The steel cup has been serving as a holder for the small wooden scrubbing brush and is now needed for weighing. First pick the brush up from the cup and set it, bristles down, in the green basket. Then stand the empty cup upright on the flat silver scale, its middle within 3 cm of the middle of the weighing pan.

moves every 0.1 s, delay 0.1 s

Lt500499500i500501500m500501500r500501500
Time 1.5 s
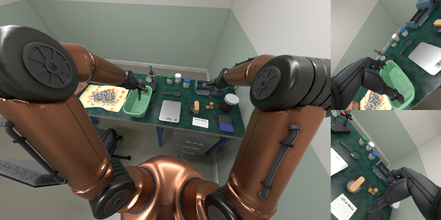C556 R573626368500600500517500599081t513490603i518589604m503589605r489590602e559536281 L469623361500600500483500401081t513510603i518411604m503411605r489410602e455527280

R508500499 L507501501500502501500t500496501i500502501
R520500497 L519504503500506502500t500491502i500505501m500503500r500503500
R534500494 L531508506501511503500t500499501i500502501
R545501491 L538510508501515504500t500500501m500501500r500501500
R550501490 L539511507502516504500i500501500m500503500r500502500
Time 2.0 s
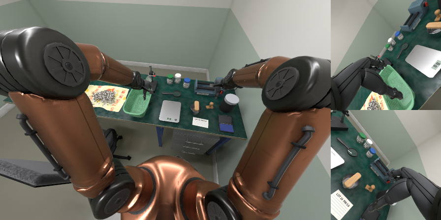C556 R586626366500600500517500599081t513490603i518589604m503589605r489590602e570537279 L481626364496600501469500405080t513506604i518414605m503413605r489413602e459529285

R553500489 L539512505502517504500t500499500i500501500m500501500r500501500
R552498491 L538512504502517504500t500496501r500504500
R549498492 L537511505502517504500t500483503i500507502m500504501r500504500
R541499494 L536511506503517503500t500498500i500503500m500504500r500504500
R532500494 L535511507503517503500t500501500i500501500m500501500r500504500
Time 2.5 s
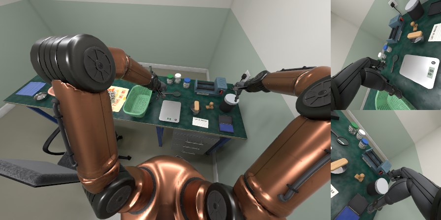C556 R615626361500600500517500599081t513490603i518589604m503589605r489590602e587542275 L503633368489599509438500422067t513498606i518420607m503418606r490418602e465534294

R519500496 L533510507503517503500t500497501i500504501m500501500
R507500498 L533510506504517503500t500502499i500497499m500504500r500503500
L532510506504516503500i500496498
L531510506504516502500i500497498m500504500r500502500
L531509505504517502500t500501499i500502498m500503500r500502500
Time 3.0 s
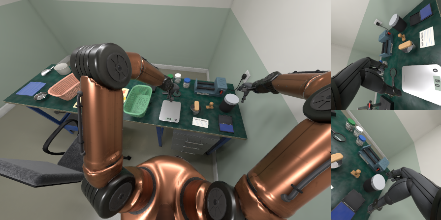C556 R618626360500600500517500599081t513490603i518589604m503589605r489590602e590543274 L520638371487598518418500443067t513501605i517421607m504421605r490421602e470542304

L532508505504517502500t500498499i500503498m500503499r500503500
L532508505504517502500t500497500m500502500r500502500
L532510504505517502500t500496500
L532511504505517501500t500492500i500502500m500503500
L533511504504517501500t500486500i500506501m500505500
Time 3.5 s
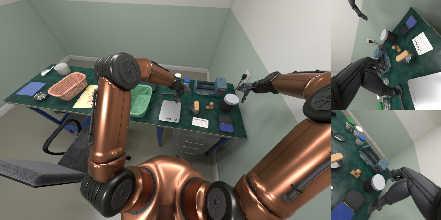C556 R618626360500600500517500599081t513490603i518589604m503589605r489590602e589543274 L539644375492595531403500475057t513495605i517425605m504425605r490424602e472554313

L534511505504517500500t500501500i501500500m499500500
L535511505505517500500t500505500i500498500m500498500
L535514507505517500500
L536520508505516500500
L534528509505515499500
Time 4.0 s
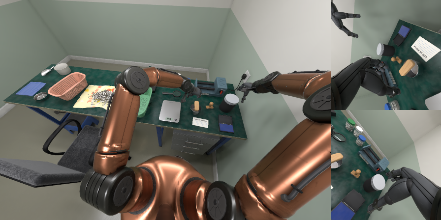C556 R618626360500600500517500599081t513490603i518589604m503589605r489590602e590543274 L559653379502592540400500507060t513497605i517425606m504425605r490424602e477574323

L531534508504512499500
L523533506502508500500
L516527502
R500499499 L509517500
L503507500
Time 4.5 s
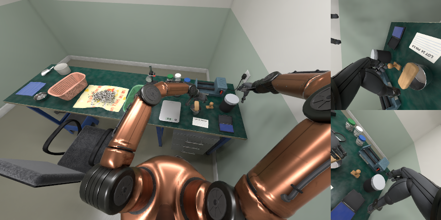C556 R618626360500600500517500599081t513490603i518589604m503589605r489590602e589543274 L569667381507591541401500517060t513497605i517425606m504424605r490424602e486595325

L500501500
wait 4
L500499500
hold
hold
L499501499
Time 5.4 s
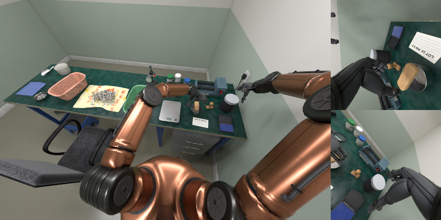C556 R618626360500600500517500599081t513490603i518589604m503589605r489590602e590543274 L569667381507591541401500516060t513497605i517425606m504424605r490424602e486595325

L498510499
L498520500t500496500i500503500m500503500r500504500
L499527500i500501500m500501500
L500529500i500503500m500504500r500504500
L499525499t500496500i500504500m500505500r500505500
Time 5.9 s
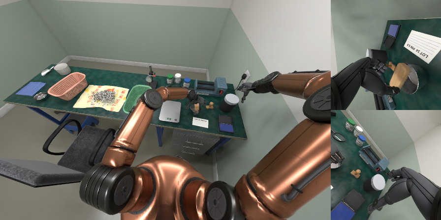C556 R618626360500600500517500599081t513490603i518589604m503589605r489590602e590543274 L568678381507591541401500517055t513494605i517426606m504426605r490427602e487603325

L498518499
L499509500t500496500i500504500m500504500
Lt500499500i500501500m500501500
Lt500494500i500503500m500502500r500501500
Lt500499500i500501500m500501500r500505500
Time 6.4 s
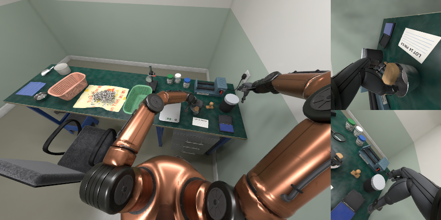C556 R618626360500600500517500599081t513490603i518589604m503589605r489590602e590543274 L568683381507591541401500516044t513489605i517432606m504432605r490432602e488607325

Lt500494500i500504500m500503500r500506500
Li500505500m500505500
Lm500505500r500505500
Lt500496500i500506500m500505500r500505500
Lt500496500i500506500m500505500r500505500
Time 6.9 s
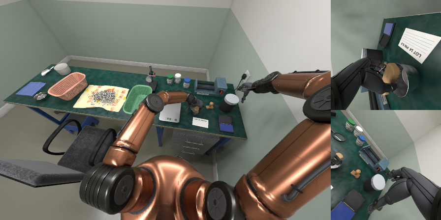C556 R618626360500600500517500599081t513490603i518589604m503589605r489590602e590543274 L568683381507591541401500516034t513484605i517438606m504438605r490440602e488607325

Lt499500500i500506500m500505500r500505500
Lt500498500i500502500m500501500r500501500
L500499500t500491498i500503499r500501500
L499495499t501485497i500505498m500501499r500501500
L499489499t501484496i500507498
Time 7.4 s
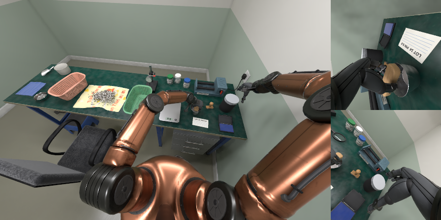C556 R618626360500600500517500599081t513490603i518589604m503589605r489590602e590543274 L568682381507591541401500516032t513484605i517439606m504439606r490441603e487606325

L500480499t500486497m500504498r500503499
L501473499i500509498
L501473499m500505499
L501478499500501500500m500504499
L500487499
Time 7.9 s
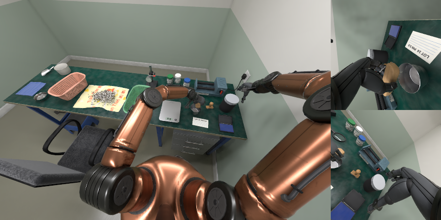C556 R618626360500600500517500599081t513490603i518589604m503589605r489590602e590543274 L568670381507591542401500517031t514483604i517439605m504439605r489441602e486597326

L500495500
hold
hold
L491491502500499500500
L479482505
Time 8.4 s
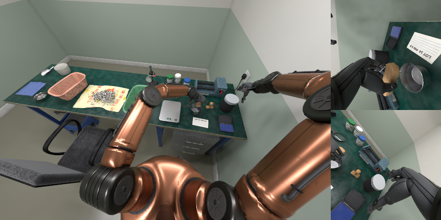C556 R618626360500600500517500599081t513490603i518589604m503589605r489590602e589543274 L567668381507591541401500517031t514483604i517439605m503439605r489441602e484594326

L466479507500497499500
L456481509500495499500
L450486510500494500500
L448491511500493501500
L447496511500493500500
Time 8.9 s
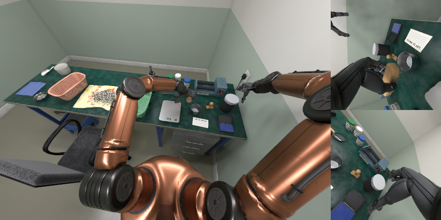C556 R618626360500600500517500599081t513490603i518589604m503589605r489590602e590543274 L543659386503591542400500507031t514483604i517439605m503439605r489441602e465582326

L446498511500493500500
L446498511500493500500
L447497511500492500500
L448497512500492500500
L449498512500492500500t498486497
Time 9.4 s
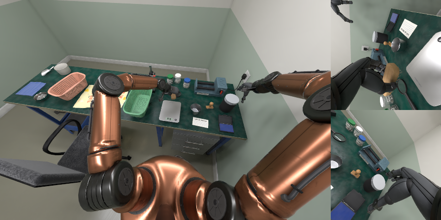C556 R618626360500600500517500599081t513490603i518589604m503589605r489590602e590543274 L514658392497590543400500493031t514483604i517439605m503439605r489441602e446579323

L450499511499492500500
L450499511500492501500
L449499510500492501500
L448498509500493500500
L448498510500493500500
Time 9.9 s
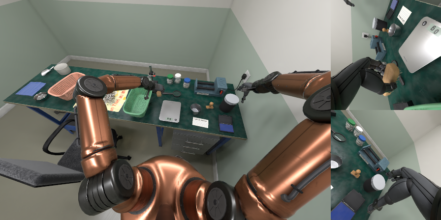C556 R618626360500600500517500599081t513490603i518589604m503589605r489590602e590543274 L485658398491591541402500478031t513483604i517439605m503439605r489441602e430579318

L448499511500493500500
L448500512500493500500
L448502513500494500500
L450509512500495500500
L456516509500496500500
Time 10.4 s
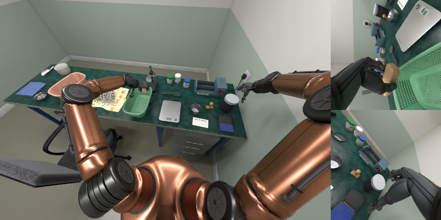C556 R618626360500600500517500599081t513490603i518589604m503589605r489590602e590543274 L457659405486591540406500467031t512483604i518439605m503439605r489441602e419586313

L469520506
L482519503
L492512501t500486497i500508499
L498503500
hold
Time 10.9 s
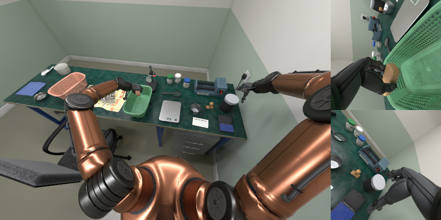C556 R618626360500600500517500599081t513490603i518589604m503589605r489590602e590543274 L448667406485591540406500465031t513483604i518439605m503439605r489441602e416595313

L500499499
L500501500
L498509502
L498519504
L498530503
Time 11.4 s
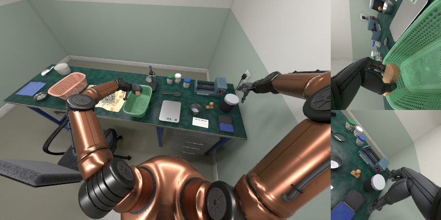C556 R618626360500600500517500599081t513490603i518589604m503589605r489590602e590543274 L447671407485591540406500465031t513483604i518439606m503439605r489441602e417599314

L500537501
L500540499
L499538498
L499530499
L500521500
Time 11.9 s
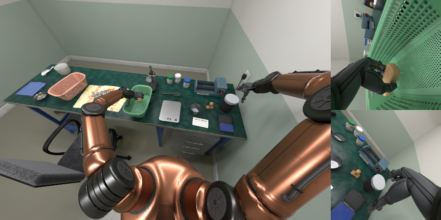C556 R618626360500600500517500599081t513490603i518589604m503589605r489590602e590543274 L447692407485591539406500465031t513483604i518439606m503439605r489441602e421614315

L501515501
L500512500t501486497
L500507500
hold
hold
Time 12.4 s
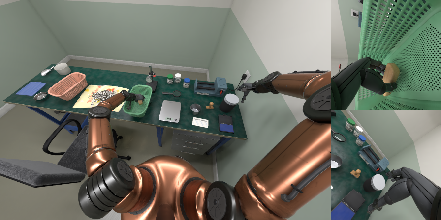C556 R618626360500600500517500599081t513490603i518589604m503589605r489590602e590543274 L447697408485591540406500465031t513483604i518439606m503439605r489441602e424619315

hold
R492507502502499500500t500504501i500498501m500499500r500497500 Lt500493499i500504499m500502500r500502500
R482515504504498499500t500514503i500492502m500495500r500494500 L500498499t499500500i500501500m500501500r500500501
R474523506505498499500t500509501i500495501m500490500r500495500 Lt500502500i500498500m500498500r500498500
R467528507507497499500t500511500i500490500m500490500r500491500 L499498500t500504500i500496500m500496500r500495500
R465533508509496499500t500507499i500490499m500488500r500488500 L499491500t500509500i500488500m500489500r500487499
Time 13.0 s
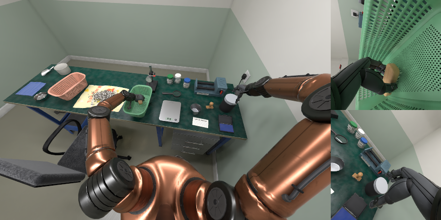C556 R609634363501600506514494599070t513500605i518583606m503583605r490584602e591545276 L447696407485591540406500465035t513486605i518438606m503438605r489440603e424619315

R465534509510495499500t500505500i500496500m500498500r500493500 L500482500t500511500i500488500m500489500r500488500
R464532508510495499500t501519499i500489501m500493500r500493500 L500471499t500508500i500492500r500490500
R463530508510495499500t500509500i500491500m500491500r500492500 L501463498t500503500
R462531508511495500500t500509500i500491500m500488500r500488500 L500456499
R463533507511495500500i500493499m500489500r500490500 L500453498
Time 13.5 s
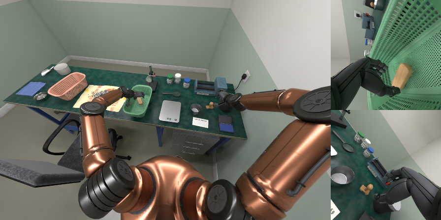C556 R587653368501596526504474596039t513516605i518567606m503568605r490568602e599559282 L447680407485591540406500465056t513495605i518426606m503427605r489426603e418605314

R466535505510496500500t500510498i500497499m500498499r500496500 L501452494
R468537504509496500500t500501500i500496500m500497500r500497500e508544519 L501454489
R471539504508496500500t501510498i500493499m500497499 L501458484
R475539504507497500500t500496500i500499500m500497500 L502462482
R482532503504498501500m500499500 L502471484
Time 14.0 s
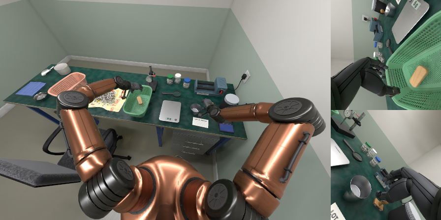C556 R570674372499591542497458591024t513523604i518559605m503561605r490562602e602582292 L447656401485591540406500465056t513495605i518426606m503427605r489426603e413583308

R489523502 L501479488
R495512501 L500488493
hold
hold
hold
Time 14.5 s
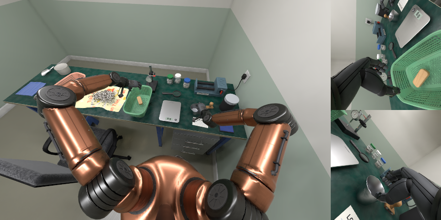C556 R567680372498591542497458590031t513518604i518562605m503562605r490562602e601588295 L448650397485591540406500465056t513495605i518426606m503427605r489426603e412577305

hold
R500509501t500502500i500497500m500497500r500497500
R500520501t500504500i500498500m500499500r500495500
R500526501i500496500m500496500
R500526500i500496500m500496500r500495500
R499522499t500503500i500496500m500496500r500495500
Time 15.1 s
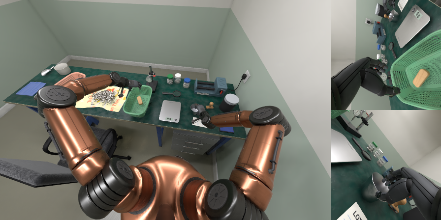C556 R567689373498591542497458591025t513521604i518559605m503559605r490557602e600597296 L448650397485591540406500465056t513495605i518426606m503427605r489426603e412577305

R499517499i500496500m500496500r500495500
R499509500t500503500i500496500m500496500
Rt500503500i500496500m500496500
hold
Rt500503500i500496500m500495500r500494500
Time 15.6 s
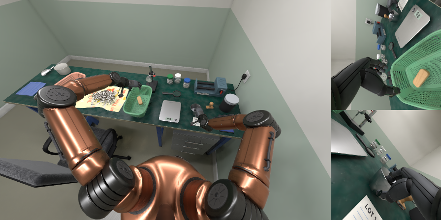C556 R567695373498591542497458590015t513525604i518552605m503552605r490552602e599602297 L448650397485591540406500465056t513495605i518426606m503427605r489426603e412577305

Rt500503500i500496500
Rt500503500i500496500m500495500r500494500
Rt499503500i500495500m500495500r500494499
Rt499503500i500495500m500495500
Rt500503500i500495500m500495500
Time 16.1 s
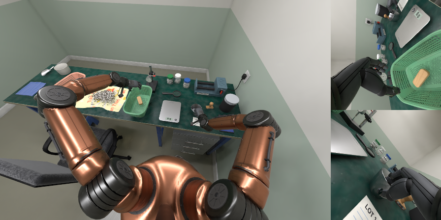C556 R567695373498591542497458590006t513528604i518547605m503546605r489545602e599601297 L448650397485591540406500465056t513495605i518426606m503427605r489426603e412577305

Rt500501500i500498500m500500499r500499500
Rt501509497i500495498m500499499
Rt502517494i499491496m500498498r500498499
Rt502517493i499491495m500497498r501497499
Rt501512495i499492496m500498499
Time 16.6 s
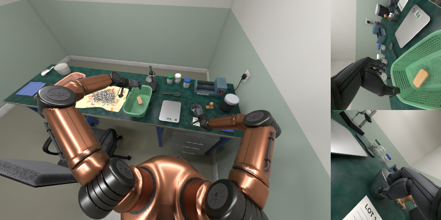C556 R567695373498591542497458591000t513531604i517545605m503543604r489544602e599601297 L448650397485591540406500465056t513495605i518426606m503427605r489426603e412577305

R500496500t501512495i500491496m500498499
R499491500t500512496i500490496
R499482500
R499476500
R500475500e503480496
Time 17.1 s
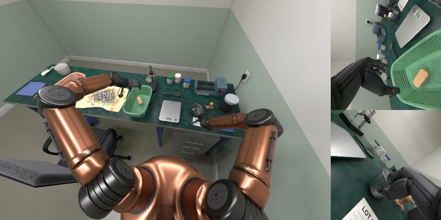C556 R567688373498591542497458590000t513531604i518545605m503542604r490544602e600595296 L448650397485591540406500465056t513495605i518426606m503427605r489426603e412577305

R500478500t500514495
R501487500t500516494i499489496m500497499r500497498
Rt501518493i499488495r500496498
Ri499487495m501496499
Rt501518492
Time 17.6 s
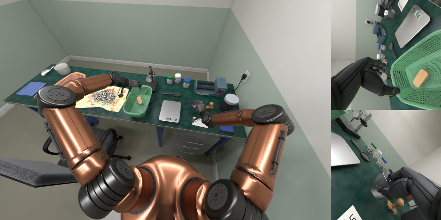C556 R567682373498591542497458591000t514531604i518545605m503542604r490543602e600590295 L448650397485591540406500465056t513495605i518426606m503427605r489426603e412577305

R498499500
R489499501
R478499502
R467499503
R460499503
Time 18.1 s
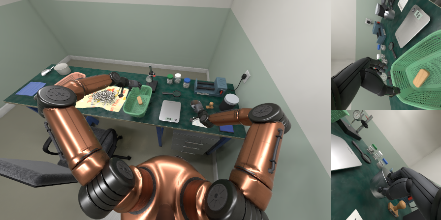C556 R560682374498591542497458591000t514531604i520545605m504541604r489543602e595591299 L448650397485591540406500465056t513495605i518426606m503427605r489426603e412577305

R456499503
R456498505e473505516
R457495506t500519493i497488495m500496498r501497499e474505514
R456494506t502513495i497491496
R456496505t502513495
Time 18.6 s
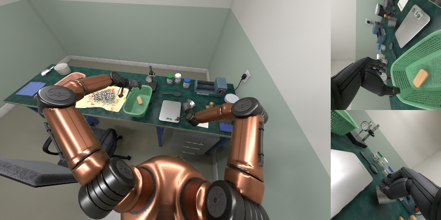C556 R534681377498591542497458591000t512538602i517543605m504540604r490540601e580592307 L448650397485591540406500465056t513495605i518426606m503427605r489426603e412577305

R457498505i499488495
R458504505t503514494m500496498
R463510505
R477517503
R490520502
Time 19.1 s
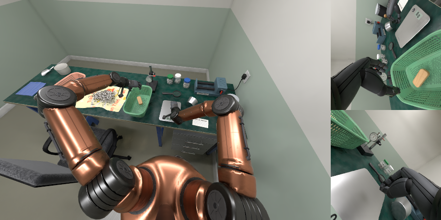C556 R514685379498591542497458591000t512538602i514544605m504540604r490541601e565598313 L448650397485591540406500465056t513495605i518426606m503427605r489426603e412577305

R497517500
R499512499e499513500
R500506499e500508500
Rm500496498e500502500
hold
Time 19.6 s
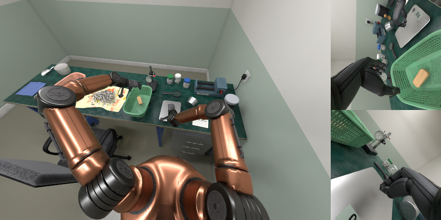C556 R513691379498591542497458590000t512538602i514544605m504540604r490540601e563604313 L448651397485591540406500465056t513495605i518426606m503427605r489426603e412578305

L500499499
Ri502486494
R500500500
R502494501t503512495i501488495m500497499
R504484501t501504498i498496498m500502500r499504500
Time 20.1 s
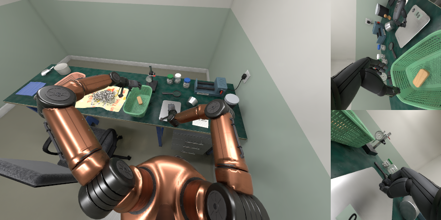C556 R514690379498591542497458590000t513539602i520542605m503540604r490540601e563603313 L448650397485591540406500465056t513495605i518426606m503427605r489426603e412577305

R509474504498503500500t500489502i498508500m500509501r499509500
R516468509495509500500t500485502i500512500m500513501r499513501e505472498
R520470511493513500500t500485502i500512500m500514501r500513501e504473497
R522478512491514500500t500488501i500512500m500512500r500510501
R525485513491514501500t500491500i500509500m500510500r500509500
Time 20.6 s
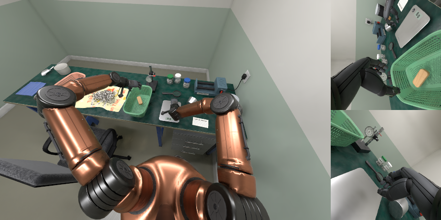C556 R521677383503594535510465593016t512525604i518554605m503554605r489554602e566589312 L448650397485591540406500465056t513495605i518426606m503427605r489426603e412577305

R527490514492514502500t500492500i500509500m500509500r500509500
R528493515492515502500t500491500i500509500m500509500r500509500
R527495514492515502500t500492500i500507500m500507500r500508500
R527496513492514503500t500491500i500508500m500508500r500509500
R528496513492514503500t500493500i500506500m500506500
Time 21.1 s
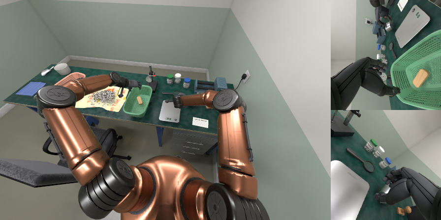C556 R538672391506598517539482590044t512511604i518568605m503568605r489568602e566587311 L448650397485591540406500465056t513495605i518426606m503427605r489426603e412577305

R528497514492515504500t500491500i500509500m500509500r500509500
R529498515492515504500
R532501516493514504500t500494500i500505500m500505500r500505500
R535506516494513504500
R532511513496509503500
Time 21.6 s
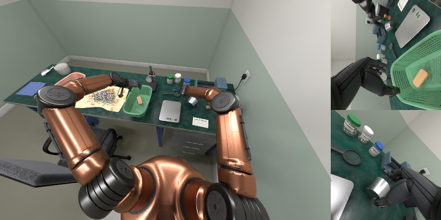C556 R553672398502600502560497580062t512502604i518577605m503577605r489577602e565595312 L448650397485591540406500465056t513495605i518426606m503427605r489426603e412577305

R524513509
R515509505500501500500
R506504502
hold
hold
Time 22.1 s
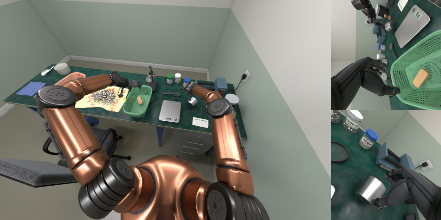C556 R562677402500600499565501576064t512501604i518577605m503577605r489578602e564602313 L448650397485591540406500465056t513495605i518426606m503427605r489426603e412577305

hold
R500499500
hold
R500499500
hold
R500499500
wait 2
R500508498
R500517498
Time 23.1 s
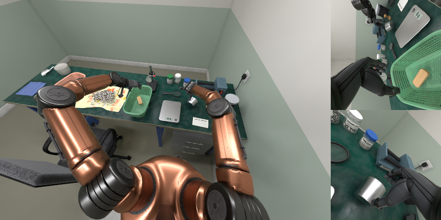C556 R562678402500600500565500576064t512501604i518577605m503577605r489578602e564602313 L448650397485591540406500465056t513495605i518426606m503427605r489426603e412577305

R501519499
R501515500t501501500i500499500r500497500
R499508498t501507500i499496500m500498500
R497502496t500505500i500495500m500495500r500496500
R496498494t500503500i500498500m500499500r500496500
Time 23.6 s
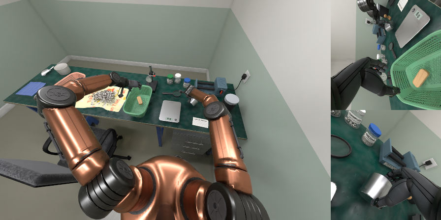C556 R561685401500600500565500576059t513504604i518575605m503576605r489575602e563606313 L448650397485591540406500465056t513495605i518426606m503427605r489426603e412577305

R495496494t500509500i500494500m500496500r500494500
R495495494t501516499i500491500m500495500
R495496493t500504500i500495500m500495500r500496500
R495496493t500501500i500497500m500495500r500496500
R494496493t499500500i500496500m500495500r500495500
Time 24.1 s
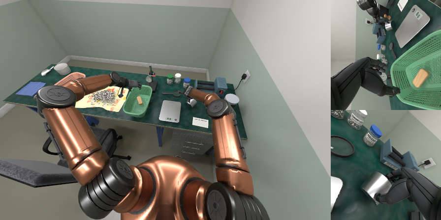C556 R559683398500600500565500576041t513515604i518566605m503570605r489569602e565601312 L448650397485591540406500465056t513495605i518426606m503427605r489426603e412577305

R494497493m500495500r500495500
R495499493t500504500i500495500m500495500r500495500
R495500494t500503500i500496500m500495500r500495500
R495500494t500503500i500495500m500495500r500495500
R494500494t500503500i500495500m500495500r500495500e504498498
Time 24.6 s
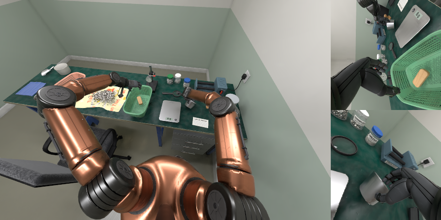C556 R555682394500600500565500576031t513517604i518560605m503561605r489561602e566598312 L448650397485591540406500465056t513495605i518426606m503427605r489426603e412577305

R494501494t500498500i500495500m500495500r500495500
R495502493501500499500i500496500m500495500r500495500
R494502492502500499500i500496500m500495500r500495500
R493503491503500497500t500501500i500499500m500501500r500497500
R492504491504500496500t500508499i500497499m500500499
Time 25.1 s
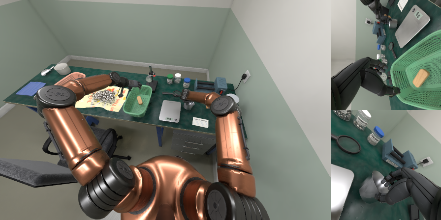C556 R552683390502600503565496576026t513515604i518554605m503555605r490554602e567596312 L448650397485591540406500465056t513495605i518426606m503427605r489426603e412577305

R491505490506500495500t501516497i500493498m500498499
R491507490507500494500t502522494i499489496m500494498
R491509489507500494500t502518495m500494499r500496500
R492510489508500494500t501512496i500493498m500495499r500499500
R493510491508500493500t500505499r500494500
